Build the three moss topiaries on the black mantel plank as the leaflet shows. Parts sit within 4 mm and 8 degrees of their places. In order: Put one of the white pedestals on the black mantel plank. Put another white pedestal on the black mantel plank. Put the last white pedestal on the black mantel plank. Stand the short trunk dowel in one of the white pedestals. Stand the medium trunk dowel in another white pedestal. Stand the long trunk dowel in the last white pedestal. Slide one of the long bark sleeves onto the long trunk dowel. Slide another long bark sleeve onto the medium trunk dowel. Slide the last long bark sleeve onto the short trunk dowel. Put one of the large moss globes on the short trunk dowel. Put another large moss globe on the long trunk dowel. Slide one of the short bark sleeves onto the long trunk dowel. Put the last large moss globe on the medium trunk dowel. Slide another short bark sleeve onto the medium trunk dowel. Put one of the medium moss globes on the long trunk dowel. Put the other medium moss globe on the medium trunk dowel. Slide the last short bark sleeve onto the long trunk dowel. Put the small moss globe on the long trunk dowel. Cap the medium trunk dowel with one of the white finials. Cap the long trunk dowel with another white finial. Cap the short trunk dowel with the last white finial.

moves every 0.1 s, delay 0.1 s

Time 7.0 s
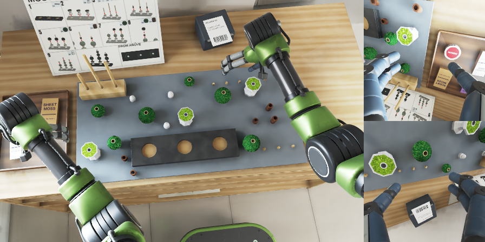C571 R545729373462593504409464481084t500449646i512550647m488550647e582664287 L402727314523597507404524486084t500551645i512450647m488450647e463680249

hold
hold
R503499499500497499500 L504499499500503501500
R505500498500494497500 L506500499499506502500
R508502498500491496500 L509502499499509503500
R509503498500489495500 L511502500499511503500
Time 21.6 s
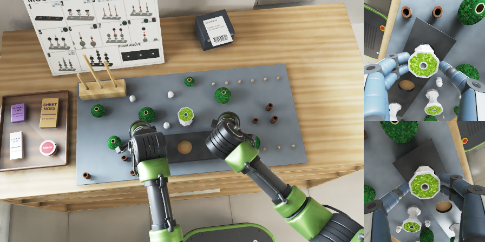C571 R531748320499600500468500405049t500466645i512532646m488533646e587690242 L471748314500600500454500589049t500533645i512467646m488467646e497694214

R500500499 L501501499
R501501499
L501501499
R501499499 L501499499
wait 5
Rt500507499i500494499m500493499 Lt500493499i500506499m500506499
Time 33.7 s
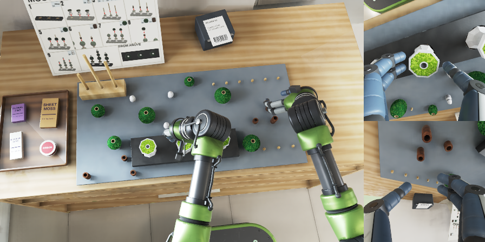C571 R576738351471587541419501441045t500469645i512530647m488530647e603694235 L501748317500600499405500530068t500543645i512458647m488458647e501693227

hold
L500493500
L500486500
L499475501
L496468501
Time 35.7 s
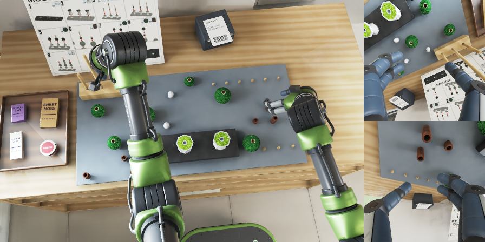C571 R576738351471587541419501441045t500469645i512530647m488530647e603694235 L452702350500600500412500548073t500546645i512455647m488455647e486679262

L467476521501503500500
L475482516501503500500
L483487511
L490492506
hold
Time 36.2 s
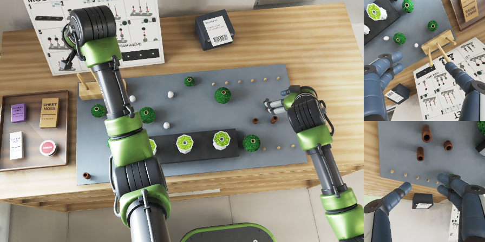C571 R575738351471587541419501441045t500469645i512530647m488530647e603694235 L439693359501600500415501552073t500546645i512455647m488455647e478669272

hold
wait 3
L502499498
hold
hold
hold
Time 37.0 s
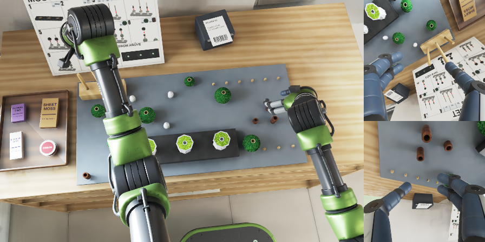C571 R575738351471587541419501441045t500469645i512530647m488530647e603694235 L439693359500600500415500552073t500546645i512455647m488455647e478669272

hold
Lt500504501i500497501m500497501
Lt500512503i500488502m500488502
Lt500519502i500478501m500480501
Lt500523500i500477500m500480500
Li500483499m500481498
Lt500511498i500490498
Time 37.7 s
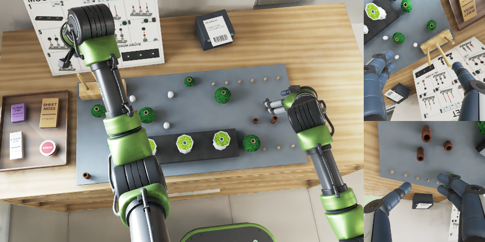C571 R575738351471587541419501441045t500469645i512530647m488530647e603694235 L439693359500600500415500552110t500564648i512436648m488438649e478669272

hold
Lt500503499
Lt500499500i500502500m500502500
L497499503500502500500t500489500i500511500m500511500
L493500508500503500500i500512500m500511500
L487502514500505500500t500490499i500511499m500510499
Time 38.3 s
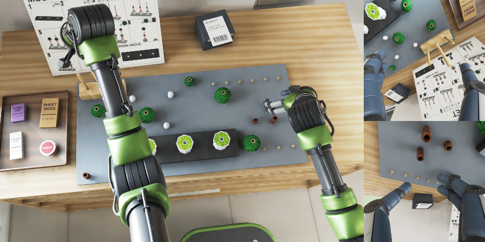C571 R576738351471587541419501441045t500469645i512530647m488530647e603694235 L438693359500600500415500553125t500572646i512430647m488430647e478669273

L482504518500506501500t500490499i500510499m500510499
L481503519500507501500t500489500i500511500m500511500
L483502517500506500500t500488500i500512500m500512500
L488501513500505500500t500488500i500513500m500512500
L492500509501503500500t500489500i500512500m500512500
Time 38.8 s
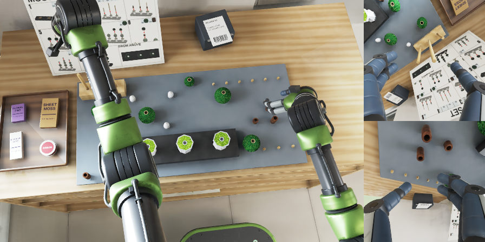C571 R575738351471587541419501441045t500469645i512530647m488530647e603694235 L430695368500600499420501561085t500552646i512450647m488449647e472660279

L495500505501502501500t500488500i500512500m500512500
Lt500488500i500512500m500512500
Lt500488500i500512500m500512500
Lt500488500i500512500m500512500
Lt500498500i500502500m500502500
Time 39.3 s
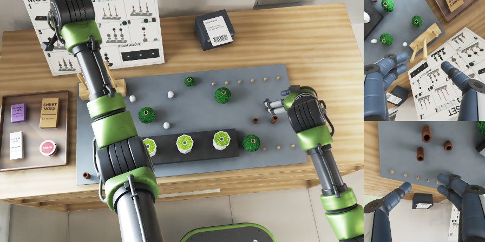C571 R575738351471587541419501441045t500469645i512530647m488530647e603694235 L428695370500600500422500563054t500537646i512466647m488465647e472659280

Lt500494498i500505499m500505499
Lt500499500i500501500m500501500
Lt500494499i500504499m500504499
Lt500501501i500500501m500500501
Lt500499500i500501500m500501500
Lt500504501i500497501m500497501
Lt500514504i500487503m500487503
Lt500531503i500468503m500469503
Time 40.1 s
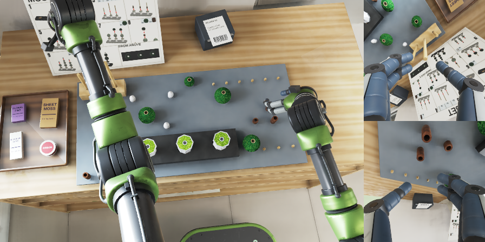C571 R575738351471587541419501441045t500469645i512530647m488530647e603694235 L428695370500600500422500563046t500532646i512470647m488469648e472659280

Lt500540500i500463501m500464501
Li500466497m500467497
hold
Lt500509497i500489497m500490497
Li500496499
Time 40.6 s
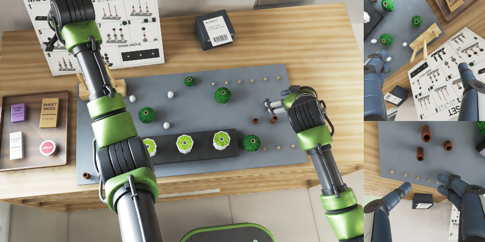C571 R575738351471587541419501441045t500469645i512530647m488530647e603694235 L428695370500600500422500563126t500571647i512429647m488429647e472659280

Lt500502499i500500499m500500499
L499500496502498499500t500491500i500510500m500509500
L496503492504496497500t500488500i500512500m500512500
L492507485507493495500t500488500i500512500m500512500
L488509481510490493500t500489500i500511500m500511500
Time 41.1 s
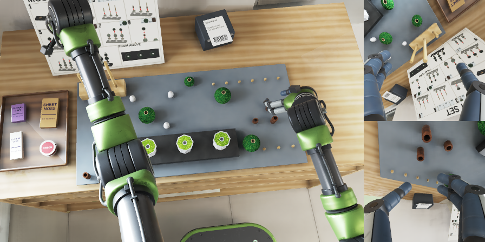C571 R576738351471587541419501441045t500469645i512530647m488530647e603694235 L427696369502600503420500560111t500565646i512437647m488437647e471661278

L486511477512487492500t500489500i500511500m500511500
L486512476513487492500t500489500i500511500m500512500
L486514476513487492500t500489500i500511500m500511500
L486515478514487493500t500489500i500511500m500511500
L487517480514488493500t500489500i500512500m500512500
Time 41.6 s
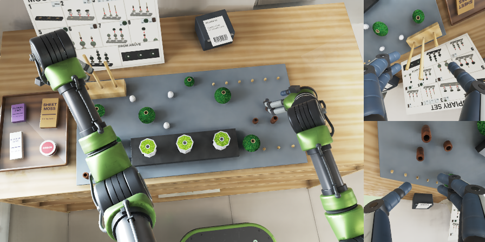C571 R575738351471587541419501441045t500469645i512530647m488530647e603694235 L420703358512596526409500541077t500548646i512454647m488454647e469673263

L488519482515489494500t500489500i500512500m500512500
L489524486516490494500t500488500i500512500m500512500
L491531491517491494500t500488500i500512500m500512500
L493538497518493495500t500488500i500512500m500512500
L495545504519495495500t500498499i500502499m500502499
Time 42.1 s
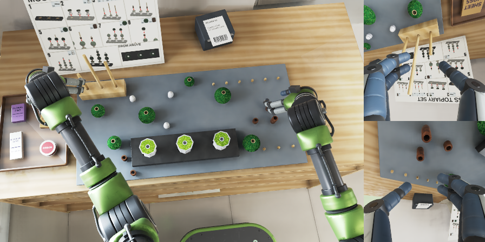C571 R575738351471587541419501441045t500469645i512530647m488530647e603694235 L416713354515586548404501528046t500533646i512469647m488469647e471681252

L497549508520497495500t500494498i500505499m500505499
L498551509520497495500t500498500i500501500m500501500
L499548509519498496500t500493499i500505499m500505499
L500543509517498496500t500492499i500507499m500507499
L499534507513499497500t500499500i500501500m500501500
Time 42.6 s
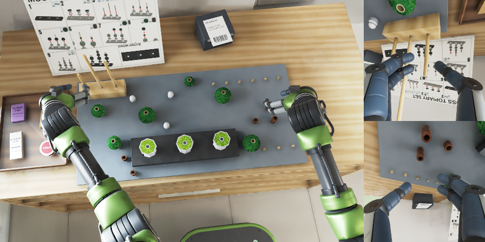C571 R575738351471587541419501441045t500469645i512530647m488530647e603694235 L414737359518565574403501523030t500524645i512476646m488477646e472684245

L499524505510499498500t500497500i500503500m500503500
L499514502506499500500t500502501i500499501m500499501
L499506500503499500500
hold
hold
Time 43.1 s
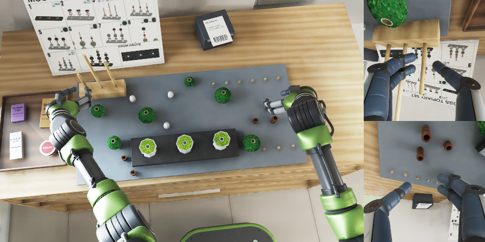C571 R575738351471587541419501441045t500469645i512530647m488530647e603694235 L413744360518557580402500522029t500523645i512477646m488478646e470683247

hold
L502500502
L504502506
L505504510
L505505512
L505504512
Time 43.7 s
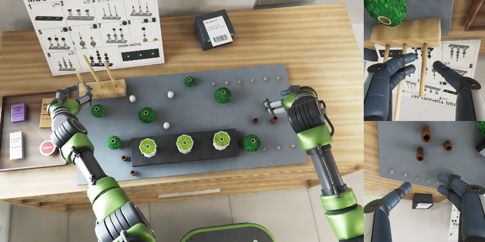C571 R575738351471587541419501441045t500469645i512530647m488530647e603694235 L414745363518557580403500522029t500524645i512477647m488477647e469682249

L504503511
L504502508
L502501505
L502500502
hold
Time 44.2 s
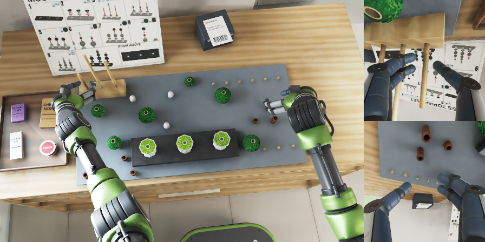C571 R575738351471587541419501441045t500469645i512530647m488530647e603694235 L416747367518557580403500522029t500524645i512477647m488477647e467678254

L501499499
Lt500496500i500504500m500504500
Li500505500m500505500
Lt500496500i500505500
Lt500496500i500505500m500505500
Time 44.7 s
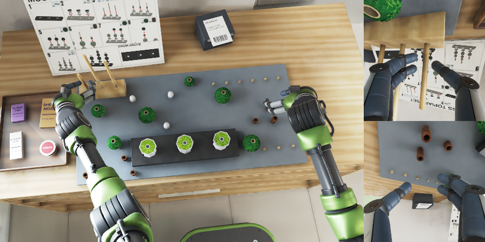C571 R575738351471587541419501441045t500469645i512530647m488530647e603694235 L416747368518557580403500522022t500520645i512481647m488481647e467678255

Lt500496500i500505500m500505500
Lt500496500i500505500m500505500
Lt500496500i500505500m500505500
Lt500496500i500505500m500505500
Lt500496500i500505500m500505500
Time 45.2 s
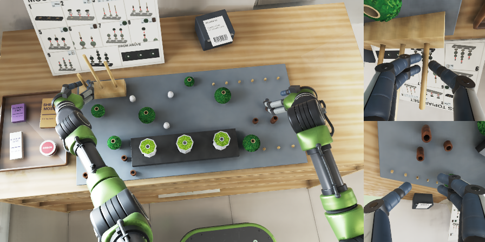C571 R575738351471587541419501441045t500469645i512530647m488530647e603694235 L416747368518557580403500522011t500515645i512487647m488487647e467678255

Lt500496500i500505500m500505500
Lt500496500i500505500m500505500
Lt500499499i500502499m500502499
Lt500495498i500504498m500504498
Lt500491495i500507496m500507496
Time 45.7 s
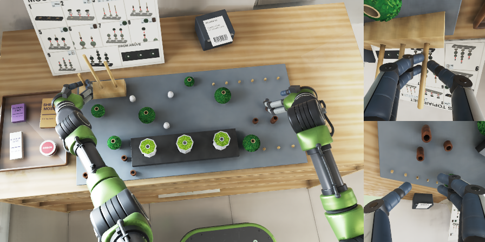C571 R575738351471587541419501441045t500469645i512530647m488530647e603694235 L416747368518557580403500522005t500513646i512491647m488491647e467678255

Lt500489495
Li500508497m500507497
Lm500507497
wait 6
L501493499
L501487499
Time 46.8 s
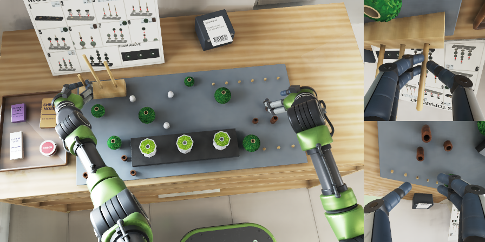C571 R575738351471587541419501441045t500469645i512530647m488530647e603694235 L416747368518557580403500522003t500511644i512491646m488492646e467678255

L501481499
L501477499
L502475499
L502473499
L502473499
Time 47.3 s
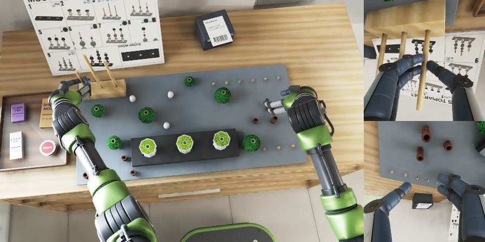C571 R575738351471587541419501441045t500469645i512530647m488530647e603694235 L416740368518558580402500522003t500511644i512491646m488492646e469681251

L503474498
L508474493500499500500m500504499
L514475486t500497499
L524481475500498500500
L533488466500497500500i500503499
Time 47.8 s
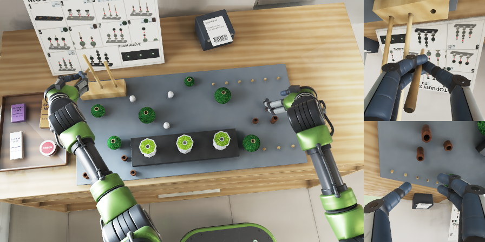C571 R575738351471587541419501441045t500469645i512530647m488530647e603694235 L418728366517558580402500521000t500505642i512497645m488497644e474684246

L540494461501497500500t500496499m500503499
L542495460501497500500
L543495460500497500500m500503499
L544495460500497500500i500503499m500503499
L543495460500497500500
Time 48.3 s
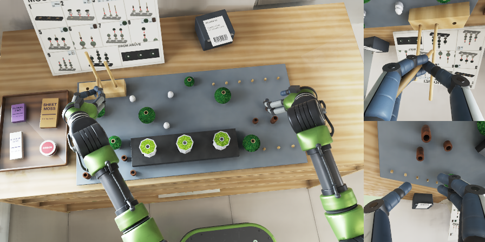C571 R575738351471587541419501441045t500469645i512530647m488530647e603694235 L434724349513558581401500516000t500505643i512498644m488498644e488693226

L541496460501497500500t500495498
L540497460501497499500
L540499460500497499500m500504498
L540499460500497500500
L539499461500497500500
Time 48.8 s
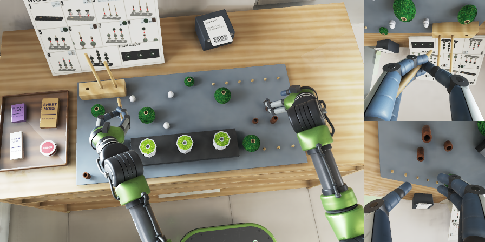C571 R576738351471587541419501441045t500469645i512530647m488530647e603694235 L453723331508558581401500510000t500504643i512498645m488498645e500694204

L536500464500497500500
L530503469500497500500
L523505476501497500500
L516507483
L511505489500498499500
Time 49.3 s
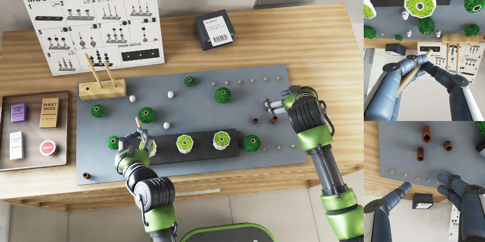C571 R576738351471587541419501441045t500469645i512530647m488530647e603694235 L469724315503557582400500504000t500504643i512498645m488498644e503690183

L507503492
L504501495
hold
hold
hold
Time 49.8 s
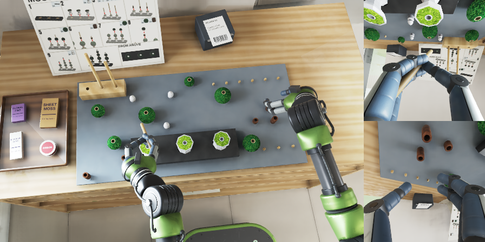C571 R576738351471587541419501441045t500469645i512530647m488530647e603694235 L472725313503558582400500503000t500504643i512498645m488498644e502690181

hold
hold
L500501499
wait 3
L499499500497502500500
L499498500494504499500
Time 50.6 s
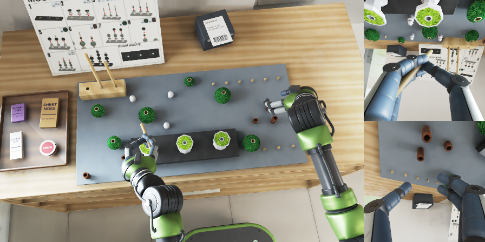C571 R576738351471587541419501441045t500469645i512530647m488530647e603694235 L471726313503559581400500503000t500504643i512498645m488498644e503690182

L499497501491506499500
L499497501488508498500
L499496501486509498500
L499496501485509498500
L499497501485509498500
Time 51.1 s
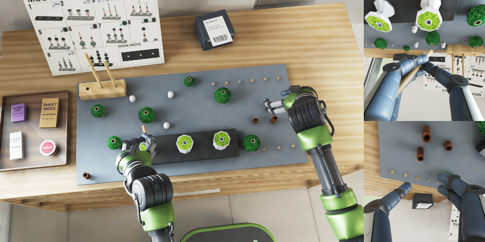C571 R576738351471587541419501441045t500469645i512530647m488530647e603694235 L471725313513571570401504513000t500504642i512498645m488498644e503691187

L498497501485509498500
L499496502485509498500
L499497502485509498500
L499497502485509498500
L498498501485508498500
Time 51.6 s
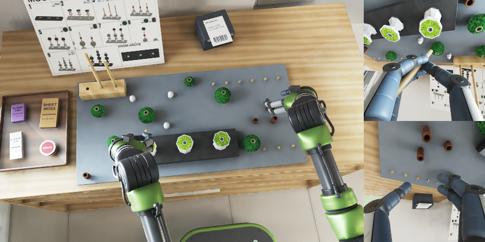C571 R576738351471587541419501441045t500469645i512530647m488530647e603694235 L471724314523584549404512525000t500504642i512498645m488498644e501694200

L498498501485508498500
L499498502485508499500
L499498502485508499500
L499498502485507499500
L499499501485507499500
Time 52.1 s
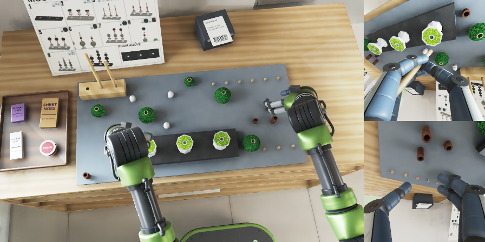C571 R576738351471587541419501441045t500469645i512530647m488530647e603694235 L470724314531593522409523534000t500504642i512498645m488498644e495694218

L499499501485507500500
L500500501485507500500
L500500502485507500500
L500501502486506501500
L500502501488505501500
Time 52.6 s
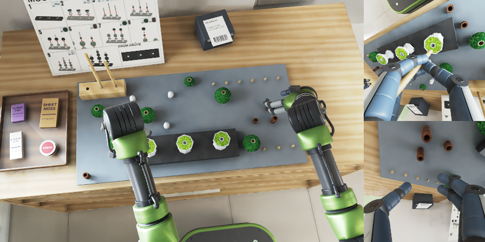C571 R576738351471587541419501441045t500469645i512530647m488530647e603694235 L470725315532595498412531537000t500504642i512498645m488498644e492693229

L500503500491504501500
L500503500494503500500
hold
hold
hold
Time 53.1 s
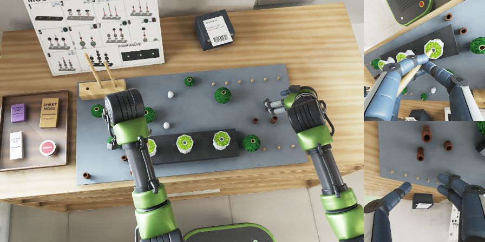C571 R576738351471587541419501441045t500469645i512530647m488530647e603694235 L470726315532594486414535538000t500504642i512498645m488498644e490691236

R494495492503499502500t500504500i500495500m500495500
R487490485506497505500t500505500i500494500m500494500
R478485475510495508500t500505500m500494500
R472481469513493510500t500505500i500496500m500496500
R468480465514492512500t500503499i500497499m500496499
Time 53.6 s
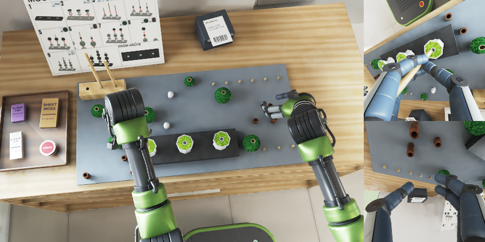C571 R568733343462579548422501437034t500474645i512525647m488524647e606694225 L470726315532594486414535538000t500504642i512498645m488498644e490691236

R466480464514492513500t500502500i500498500m500499500
R463483465514493513500i500499500
R460488466513493513500
R456493468513493513500
R453498471512493512500
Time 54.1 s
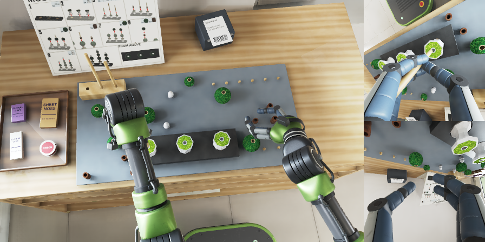C571 R553726330444561557429501430030t500476645i512523647m488523647e613694212 L470726315532594486414535538000t500504642i512498645m488498644e490691236

R451503474510494511500
R450506478509495511500
R450508480509496511500
R449509481508496510500
R448509480508496510500
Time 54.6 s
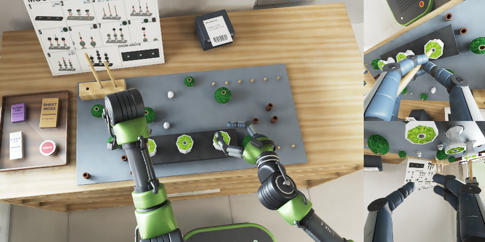C571 R530728319431541560434501425030t500476645i512523647m488523647e618693212 L470726315532594486414534538000t500504642i512498645m488498644e490691236

R448509480508496510500
R448508480508496511500
R448509480508496510500
R448509481507496510500
R450510483507496509500
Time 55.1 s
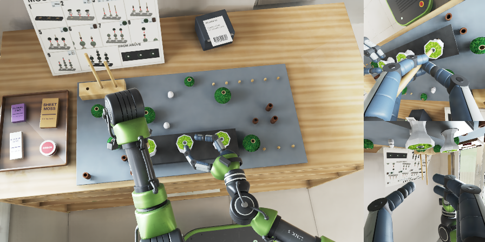C571 R503732309422520560439501421030t500476645i512523647m488523647e608694223 L470726315532594486414534538000t500504642i512498645m488498644e490691236

R456511489505497508500
R463511495503498505500
R469511500
R473511503501499501500
R477510505
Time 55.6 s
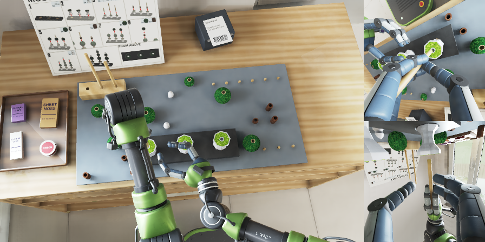C571 R487737307420511559441500419030t500476645i512523647m488523647e594693229 L469726315532594486414534538000t500504642i512498645m488498644e490691236

R481509506
R485506505
R490504503
R495502501
hold
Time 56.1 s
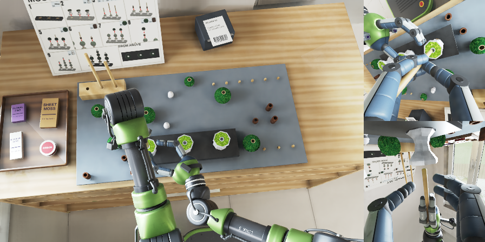C571 R479741309419510558442500419030t500476645i512523647m488523647e582690234 L469726315532594486414535538000t500504642i512498645m488498644e490691236

hold
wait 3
R502499500
hold
hold
hold
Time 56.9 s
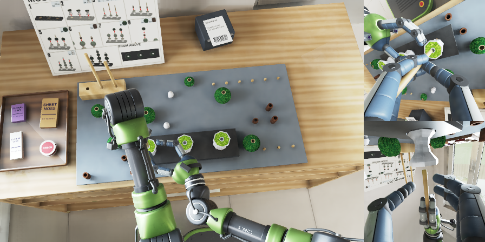C571 R479741310419511558442500419030t500476645i512523647m488523647e582690234 L469726315532594486414535538000t500504642i512498645m488498644e490691236

L501500499
L500501500
L500503500
L500504500
L500504500
L500504499
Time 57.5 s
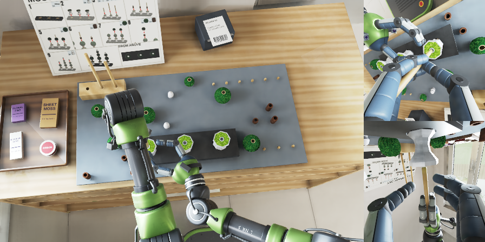C571 R479741310419511558442500419030t500476645i512523647m488523647e582690234 L469727315532594486414535538000t500504642i512498645m488498644e490691236

L500503499
L500503499
L500503499
L501503499
L501502499
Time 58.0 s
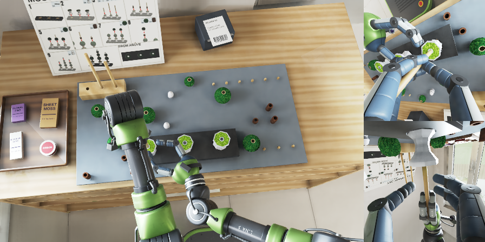C571 R479741310419511558442500419030t500476645i512523647m488523647e582690234 L469730315532594486414535538000t500504642i512498645m488498644e490691236

L501503499
L501504500
L501505500
L502504500
hold
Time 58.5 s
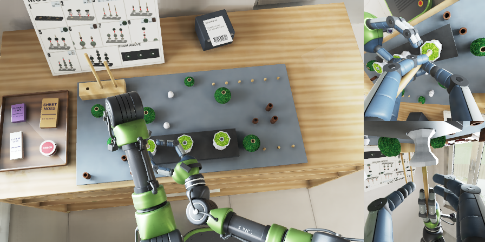C571 R479741310419511558442500419030t500476645i512523647m488523647e582690234 L469732315532594486414535537000t500504642i512498645m488498644e490691235

hold
hold
hold
hold
hold
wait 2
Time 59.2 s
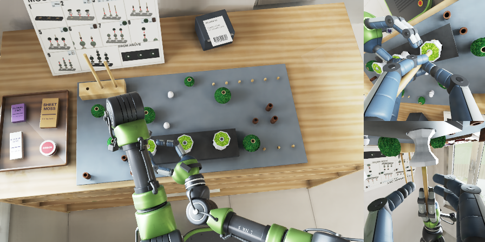C571 R479741310419511558442500419030t500476645i512523647m488523647e582690234 L469732315532594486414535538000t500504642i512498645m488498644e490691235

hold
hold
R498500501
R495500503
R492501505
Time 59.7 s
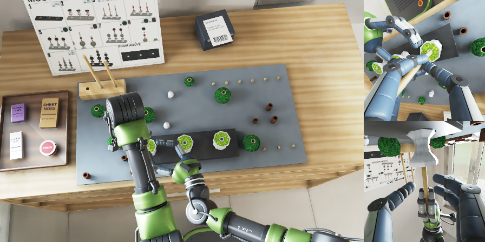C571 R478741310419510558442500419030t500476645i512523647m488523647e580690234 L469732315532594486414535538000t500504642i512498645m488498644e490691235

R491501506500499500500
R491502507
R492502506
R494501504
R495501503
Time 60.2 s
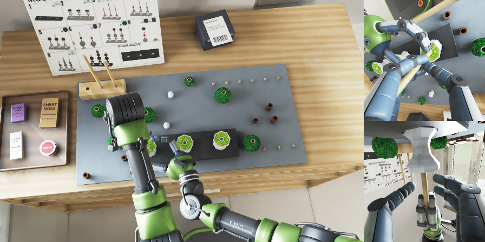C571 R474742313419510557442500418030t500476645i512523647m488523647e575688237 L469732316532594486414535538000t500504642i512498645m488498644e490691235

hold
hold
hold
Rt500504500i500495500m500495500
Rt500505500m500494500
Ri500494500m500494500
